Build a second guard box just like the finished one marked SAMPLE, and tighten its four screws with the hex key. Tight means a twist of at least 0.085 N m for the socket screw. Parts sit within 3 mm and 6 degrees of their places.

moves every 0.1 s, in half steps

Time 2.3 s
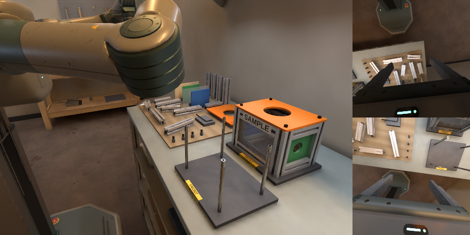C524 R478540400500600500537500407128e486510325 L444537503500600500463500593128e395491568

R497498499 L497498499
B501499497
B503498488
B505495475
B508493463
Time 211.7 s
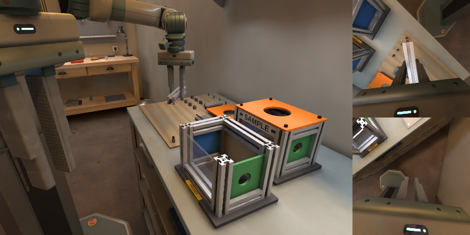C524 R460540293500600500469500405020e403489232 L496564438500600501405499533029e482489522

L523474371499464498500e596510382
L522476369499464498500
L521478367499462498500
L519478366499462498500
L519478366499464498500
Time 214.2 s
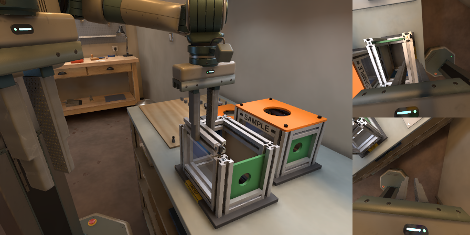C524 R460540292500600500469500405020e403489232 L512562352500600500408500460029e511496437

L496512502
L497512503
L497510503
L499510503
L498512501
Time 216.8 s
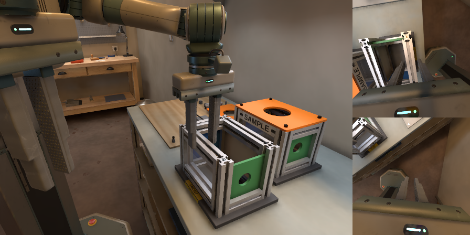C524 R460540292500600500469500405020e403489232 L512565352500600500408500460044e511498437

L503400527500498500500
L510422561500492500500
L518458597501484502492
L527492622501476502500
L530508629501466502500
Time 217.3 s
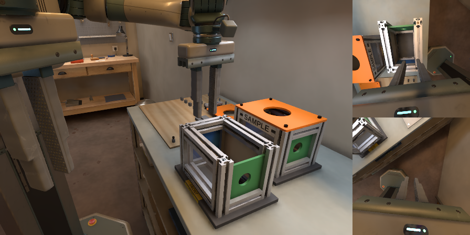C524 R460540293500600500469500405020e403489232 L515553369500600500413500451036e512491451

L530518629500460500500
L529520627500458500500
L526522626500458500500
L524522625500458500500
L524526625501456502500
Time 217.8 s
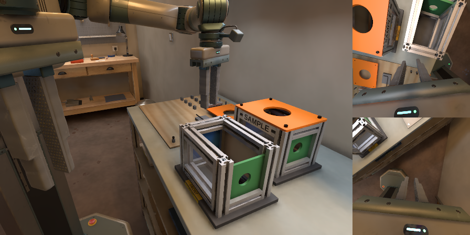C524 R460540293500600500469500405020e403489232 L522558397500600499433500425036e507494479

L522528626503456501500
L525528627502456499500
L525530627500458500500e450498599
L527528628500458500500
L527528628500458500500
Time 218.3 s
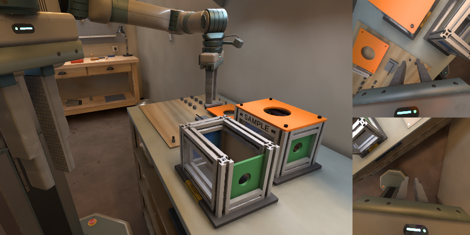C524 R460540293500600500469500405020e403489232 L527564422500600500459500409036e497494502

L525528627502456499500
L525528627500456500500
L525530627500456500500
L525530627500458500500
L524530625502458499500
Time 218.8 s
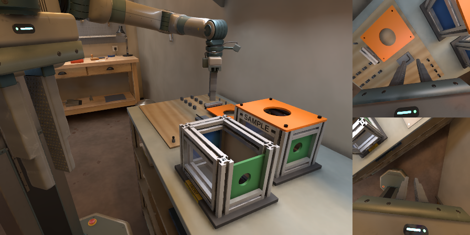C524 R460540293500600500469500405020e403489232 L533571451499600499491499400036e484494519

L523530624502458499500
L526530620502458499500
L526532620502458499500
L528534621501458497500e469490529
L527538622501458497500
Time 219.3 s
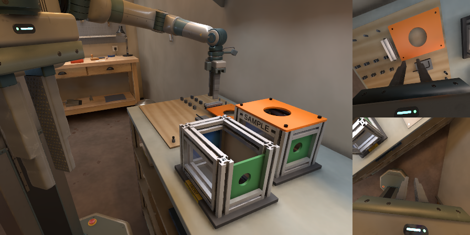C524 R460540293500600500469500405020e403489232 L539579478499600500524500403036e474492529

L526538620501462497500
L523540615500470500500
L520538598500480500500
L516534574
L510520542501496497500
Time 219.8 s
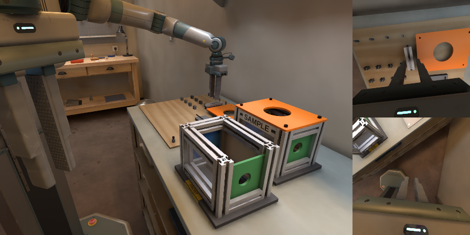C524 R460540293500600500469500405020e403489232 L545588501499600499544500410036e470493532

L501508517
hold
hold
hold
L498518496
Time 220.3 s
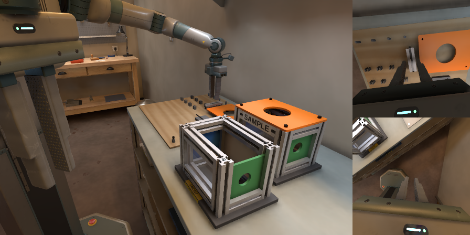C524 R460540293500600500469500405020e403489232 L545589504500600500544500410036e470493532

L500538496
L499554498
L501556502502500499500
L500546500
L497530499
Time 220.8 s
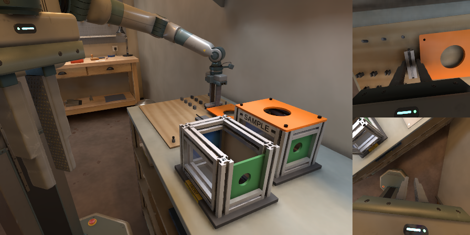C524 R460540293500600500469500405020e403489232 L546601503500600500544500410036e472498529

L496514500
hold
hold
L499498498500500500482
hold
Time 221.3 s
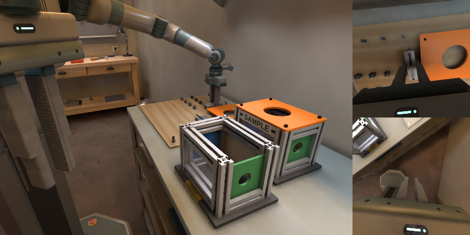C524 R460540293500600500469500405020e403489232 L546602503500600500544500410029e472498529

hold
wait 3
L498472496
L498444490
L495412469
L491394447
